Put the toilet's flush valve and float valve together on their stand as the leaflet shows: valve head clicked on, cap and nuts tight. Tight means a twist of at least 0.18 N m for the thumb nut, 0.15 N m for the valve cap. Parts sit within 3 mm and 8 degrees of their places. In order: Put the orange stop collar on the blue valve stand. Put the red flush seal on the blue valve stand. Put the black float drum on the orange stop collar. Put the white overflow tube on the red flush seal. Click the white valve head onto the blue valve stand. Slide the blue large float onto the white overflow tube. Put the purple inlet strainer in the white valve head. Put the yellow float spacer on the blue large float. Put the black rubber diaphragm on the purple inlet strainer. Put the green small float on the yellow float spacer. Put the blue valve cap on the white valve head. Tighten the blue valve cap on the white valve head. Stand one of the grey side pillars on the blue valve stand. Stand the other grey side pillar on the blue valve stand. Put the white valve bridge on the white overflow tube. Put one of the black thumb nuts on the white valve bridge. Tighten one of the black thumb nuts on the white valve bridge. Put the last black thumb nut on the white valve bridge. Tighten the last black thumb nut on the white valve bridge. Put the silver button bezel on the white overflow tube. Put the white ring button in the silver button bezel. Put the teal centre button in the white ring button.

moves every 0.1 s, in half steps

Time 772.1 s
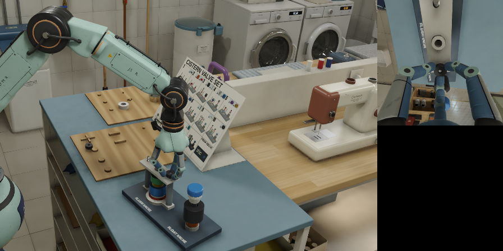C527 R498681525500600499599500513021t500481646i516509646m484510646e420580527

R498502500500600500500
R498502502500600500500
R498502502500602500500
R498502500500600500500
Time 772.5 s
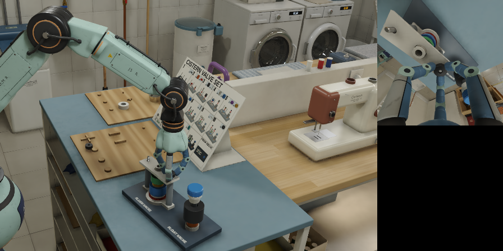C527 R498681525500600500575500434021t500481646i516509646m484510646e420580527

R498502500500600500500
R498500502500604500500
R498502502500600500500i485493493
R500502500500600500500
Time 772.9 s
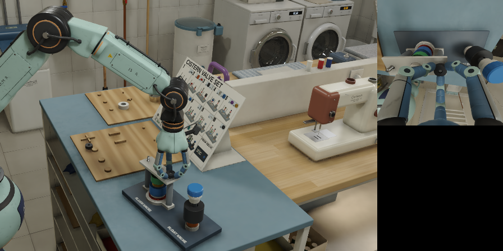C527 R498681525500600500508500400021t500481646i517509646m485510646e420580527

R500500500500600500500
R498502500500600500500
R498502500500602500500
R500500500500600500500
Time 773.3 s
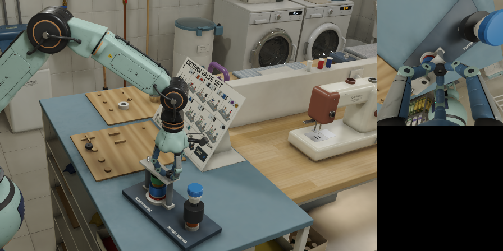C527 R498681525500600500437500422021t500481646i516509646m484509646e420580527

R500502500500590500500i485492492m512492493
R498502500500578500500
R498500500500562500500
R500500500500548500500
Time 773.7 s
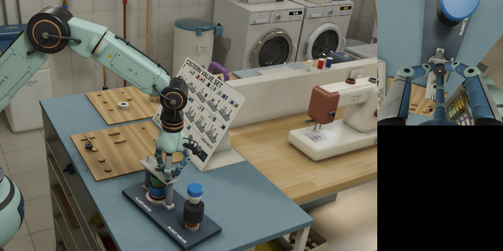C527 R498681525500600500406500466021t500480646i516509646m484509646e420580527

R500502500500532500500
R500502500500518500500t500508497i489495495m509495496
R500502500500508500500
Rt500509496i488494494m510494495
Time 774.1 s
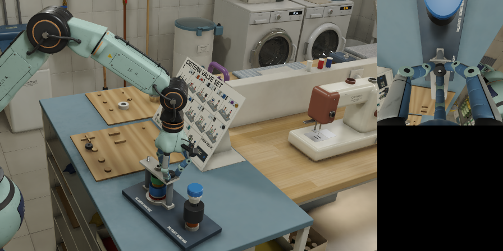C527 R498681524501600500402501479022t500480646i516509646m484509646e420580527

Rt500510496i487493494m512493495
Rt500511495i485493492m513492493
Rt500509496i488494494m511494495
Rt500503499i495498498m504498498
Rt500499500i501500500m499501500
Rt500497500i503501500m497502500
R500502500500500500500t500497500i503502500
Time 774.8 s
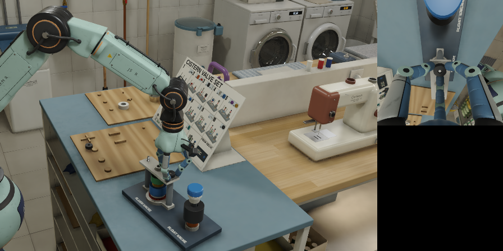C527 R498681524500600500402501479025t500479647i518510646m482510646e420580527

Rm498501500
Rm498501500
R498498500500492500500i501501500
R498498500500484500500i501501500
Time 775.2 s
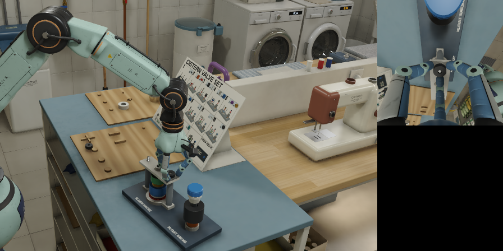C527 R498681524500600500402501478030t500477647i520511646m480511646e420580527

R500498500500476500500
R500500498500466500500
R500500498500452500500
R500500500500438500500
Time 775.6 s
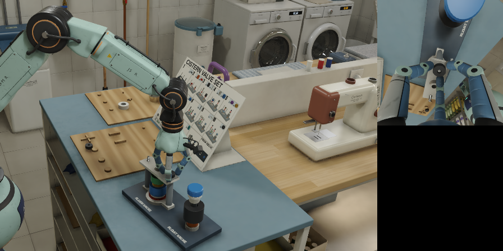C527 R498681524500600500412500452031t500477647i520512646m480512646e420580527

R500500500500418500500
R500500500500404500500
R500500500500398500500
R500500500500394500500
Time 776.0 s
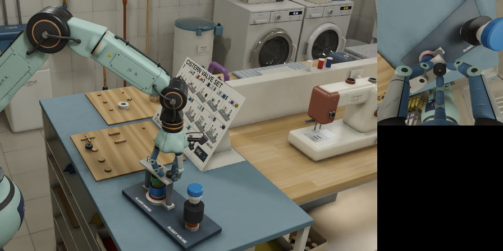C527 R498681524500600500462500407031t500477647i520512646m480512646e420580527

R500500500500396500500
R500500500500396500500
R502500500500396500500
R502500500500396500500
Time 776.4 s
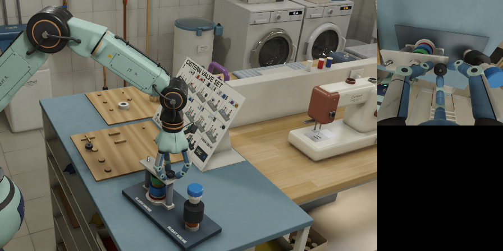C527 R498681525500600500530500404031t500477647i520512646m480512646e420580527

R500500500500396500500
R500500500500396500500
R500500500500396500500
R500500500500396500500
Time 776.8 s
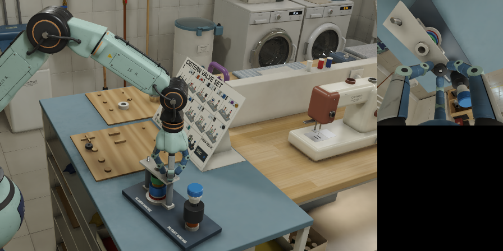C527 R498681525500600500589500454031t500477647i520512646m480512646e420580527

R500500500500396500500
R500500500500398500500
R500500500500396500500
R500500500500398500500
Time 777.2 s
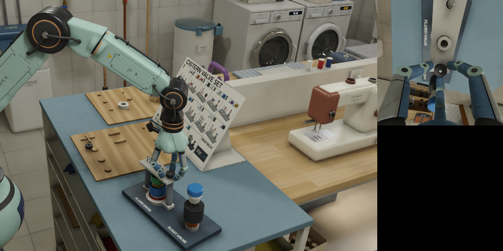C527 R498681525500600500592500540031t500477647i520512646m480512646e420580527

R500500500498396500500
R500500500498396500500
R500500500500396500500
R500500500500396500500
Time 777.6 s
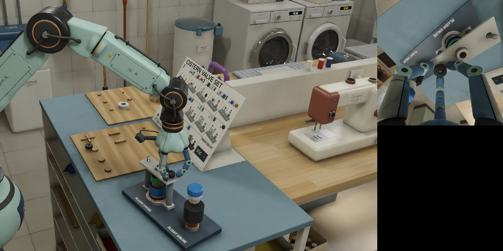C527 R498681525500600500546500589031t500477647i520512646m480512646e420580527

R500500500500396500500
R500500500500396500500
R500500500500396500500
R500500500500396500500
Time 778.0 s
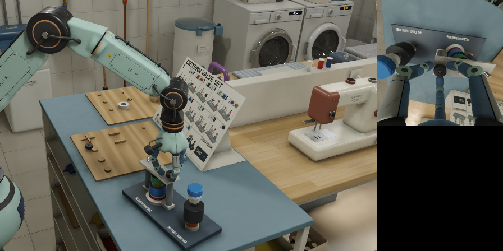C527 R498681524500600500459500591031t500477647i520512646m480512646e420580527

R500500500500410500500
R500500500500426500500
R500500500498442500500
R500500500500456500500
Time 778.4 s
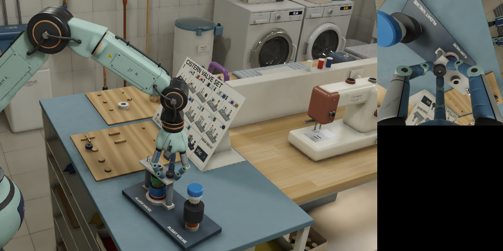C527 R498681524500600500419500558031t500477647i520512646m480512646e420580527

R500500500500470500500
R500500498500484500500
R500500500500492500500
hold
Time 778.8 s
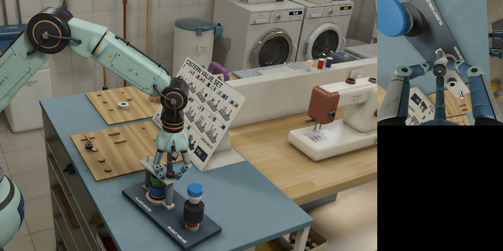C527 R498681524500600500409500541031t500477647i520512646m480512646e420580527

hold
Rt500505500i496498500m504498500
hold
Rt500505500i496498500m504498500
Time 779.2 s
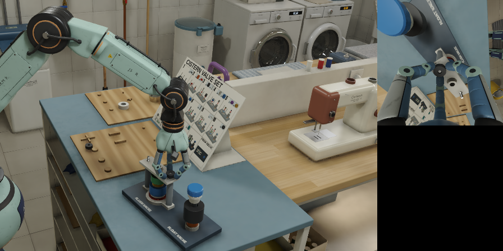C527 R498681524500600500409500541025t500480647i517510646m482511647e420580527

Rt500500499i496498500m500500499
Rt500499499i496497500m500500499
Rt500504499i498498499m504498499
Rt500509498i494496497m509494497
Rt500510496i492495495m512493495
Rt500509496
Rm510493495
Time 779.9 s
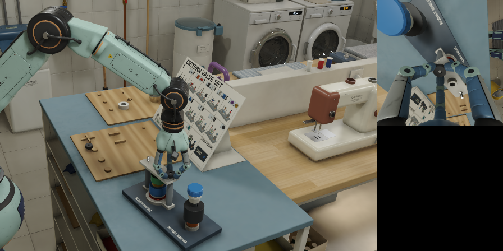C527 R498681524500600500409500541022t500481646i516509646m483510647e420580527

R500500500500508500500
R500502500500518500500i492495496
R498502500500532500500
R498502500500546500500
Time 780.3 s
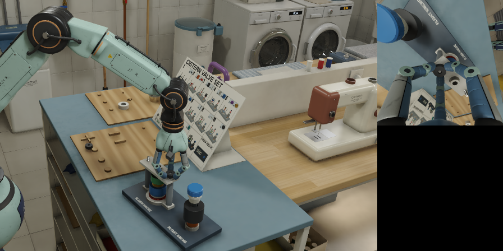C527 R498681524500600500417500556022t500481647i516509646m483510646e420580527

R500502500500560500500t500510496i490495495m510492495
R500502500500574500500t500511496i489494494m512491494
R500502500500586500500t500512495i487493493m513490493
R500502500500596500500
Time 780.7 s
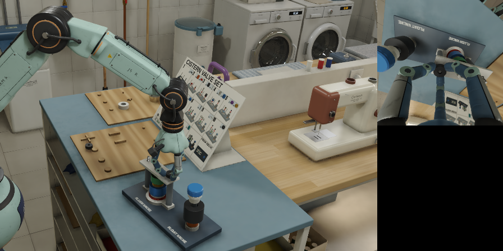C527 R498681524501600500455500589021t500481647i515509646m483510646e420580527

R500500500500598500500t500511495
R500500498500600500500
R500502498500602500500
R500502498500602500500
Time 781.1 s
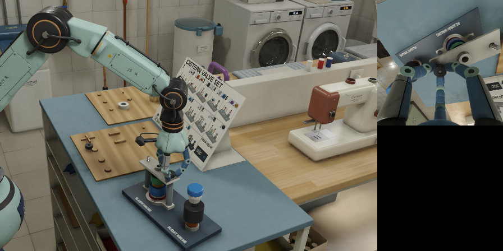C527 R498681525501600500528500596021t500482646i515510646m483511646e420580527

R500502498500600500500
R500502498502600500500
R500502498502600500500
R500500498500602502500
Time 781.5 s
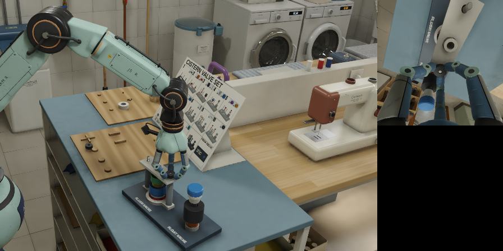C527 R498681525500600500591500542021t500482646i516510646m483511646e420580527

R498500498500604502500
R498502498500602500500
R498502498500600500500
R498502498500602500500
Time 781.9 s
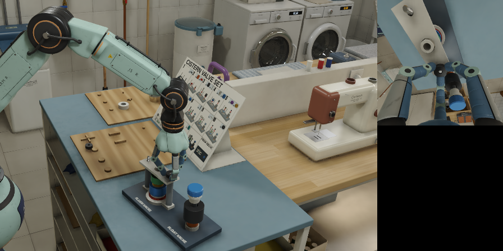C527 R498681525500600500594500467021t500482646i516509646m484511646e420580527

R498502498500602500500
R498502498500602500500
R498500498500600500500
R498500498500602500500
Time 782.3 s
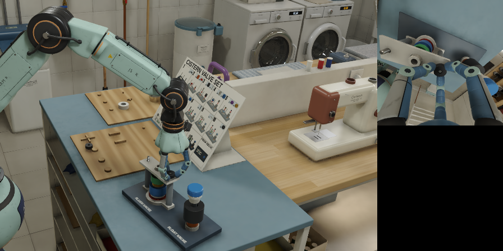C527 R498681525500600500545500411021t500481646i516509646m484510646e420580527

R498502498500600500500
R498502500500602500500m511489494
R498502500500602500500
R498502500500600500500
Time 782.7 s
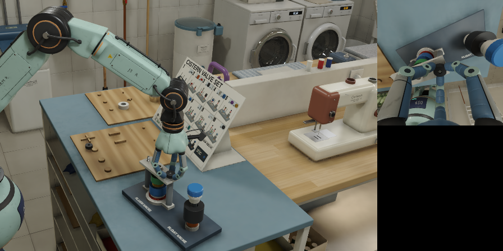C527 R498681525500600500471500404021t500481646i516509646m484510646e420580527

R498502500500600500500
R498502500500602500500
R498500500500590500500
R498500500500578500500
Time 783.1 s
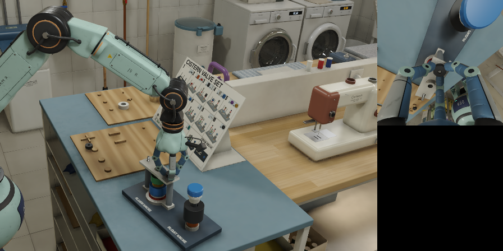C527 R498681524500600500416501446021t500481647i516509646m483509646e420580527

R500502500500564500500
R500502500500548500500
R500500500500532502500
R500502500500520502500
